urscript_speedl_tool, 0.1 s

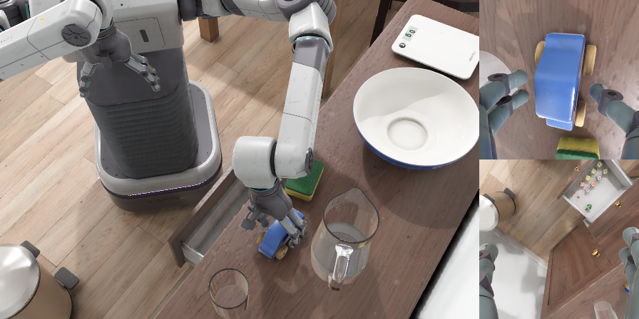R -279 794 698, 0 100 0, 99 0 16, 126, tips 0 -75 146, 12 74 147, -12 74 147. L 47 991 458, 20 97 -16, -76 26 59, 64, tips 0 41 145, 12 -40 146, -12 -40 147. Camera 1734, -3 84 54, 100 4 0

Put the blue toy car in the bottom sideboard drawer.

speedl(in_tool([0.000, 0.000, 0.000, 0.00, 0.00, 0.00]), a=5) # right
rq_move(0) # right
set_thumb([0.000, 0.000, 0.000]) # right
set_index([0.000, 0.000, 0.000]) # right
set_middle([0.000, 0.000, 0.000]) # right
speedl(in_tool([0.000, 0.000, 0.000, 0.00, 0.00, 0.00]), a=5) # left
rq_move(132) # left
set_thumb([0.000, -0.029, 0.000]) # left
set_index([0.000, 0.036, 0.000]) # left
set_middle([0.000, 0.029, -0.001]) # left
